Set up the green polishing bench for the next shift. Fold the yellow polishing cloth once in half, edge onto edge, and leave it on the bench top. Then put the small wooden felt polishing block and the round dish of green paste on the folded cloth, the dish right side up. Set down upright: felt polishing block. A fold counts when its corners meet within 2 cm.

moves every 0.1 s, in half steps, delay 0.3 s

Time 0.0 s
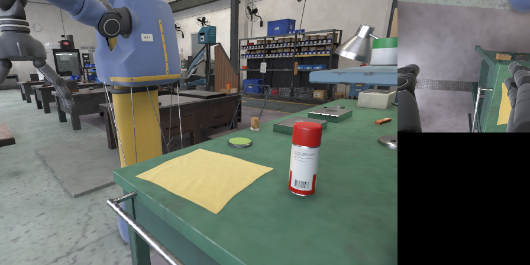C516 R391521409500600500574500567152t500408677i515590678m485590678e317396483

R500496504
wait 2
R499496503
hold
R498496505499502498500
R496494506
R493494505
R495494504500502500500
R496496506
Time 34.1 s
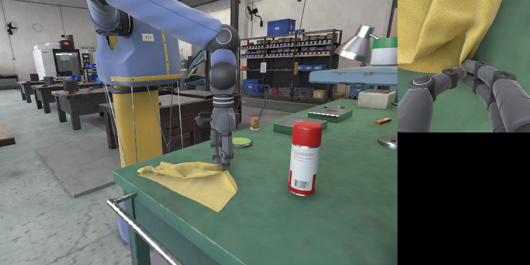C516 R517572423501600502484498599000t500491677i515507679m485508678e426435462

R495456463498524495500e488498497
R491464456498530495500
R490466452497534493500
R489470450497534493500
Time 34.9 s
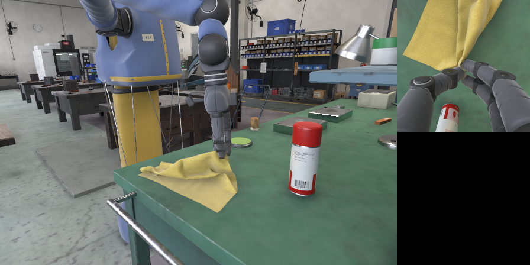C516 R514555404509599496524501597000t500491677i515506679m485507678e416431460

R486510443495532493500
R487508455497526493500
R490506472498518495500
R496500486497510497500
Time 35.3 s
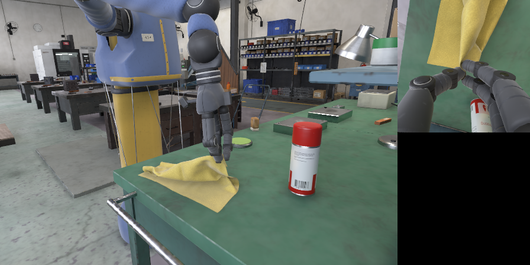C516 R511555391513599491548502588000t500491677i515506679m485507678e414436459

hold
hold
hold
hold
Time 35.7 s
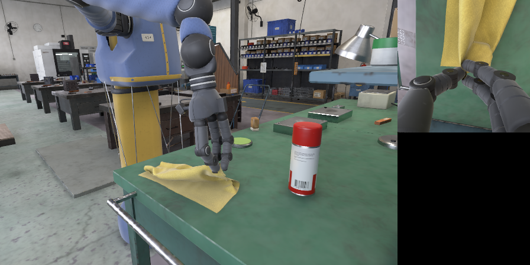C516 R509557385515598488558501581000t500491677i515506679m485507678e412438458

hold
hold
hold
hold
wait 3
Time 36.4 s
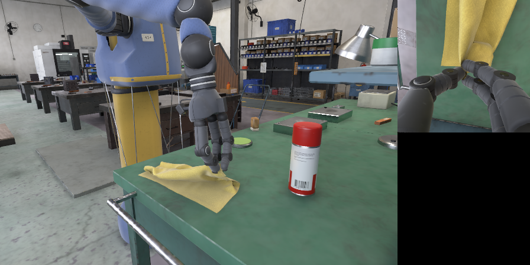C516 R509557385515598488558501581000t500491677i515506679m485507678e412438458

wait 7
R494504492500504500500
R490514476499506498500
R485522465499508498500
R482526460499508498500
R484526463499508498500
R486526467499508498500
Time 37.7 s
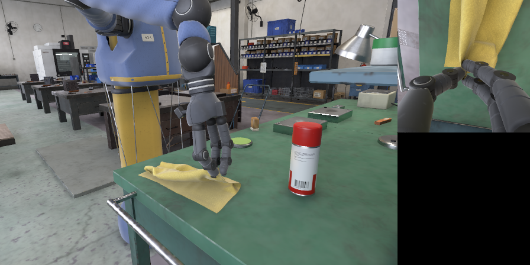C516 R507560380515598487561501579000t500491677i515506679m485507678e414441459

R489524474497506499500
R490522482
R492522486
R493520488
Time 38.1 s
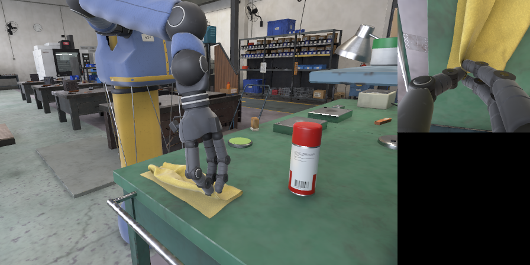C516 R504566372516598486565500576000t500491677i515506679m485507678e417447459

R496510495
hold
hold
hold
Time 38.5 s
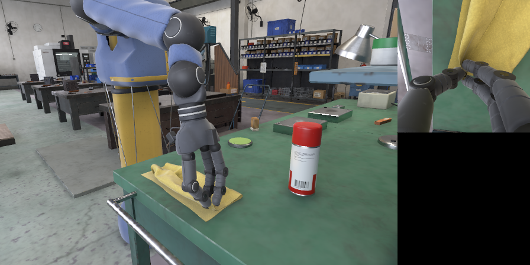C516 R503571369515598486565501576000t500491677i515506679m485507678e420450460

hold
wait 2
R508480514e517494504
R516462526
R523446533
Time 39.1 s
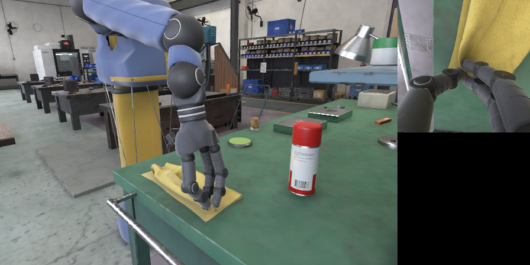C516 R503571369515598486565501576000t500491677i515506679m485507678e419450460

R526442539
R530438544
R530438544
R528440544
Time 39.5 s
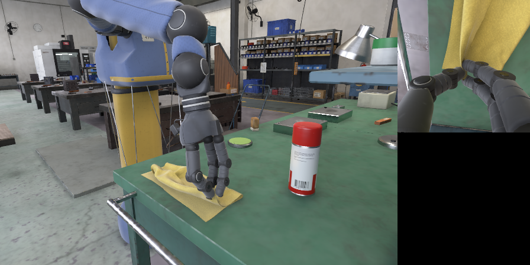C516 R506564374516598485565501576000t500491677i515506679m485507678e417443459

R527442547
R528442549e511472504
R523444542e509470505
R502460514500508500500
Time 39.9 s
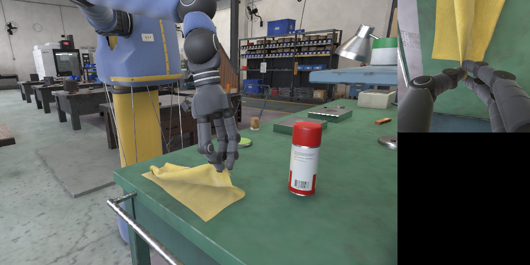C516 R513551383516598485565501576000t500491677i515506679m485507678e415435459

R479480483500516500500
R466498462502520499500
R463510455502520499500
R463520455500522500500
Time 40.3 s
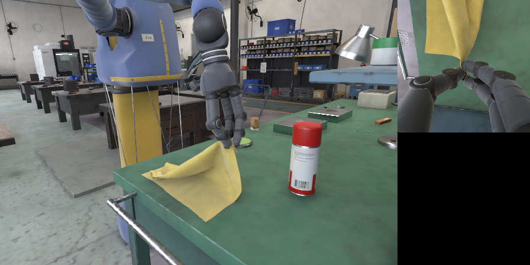C516 R516542388515598484568501573000t500491677i515506679m485507678e413430459

R464524459497524499500
R469522465497522499500
R475518472497518499500
R487510486
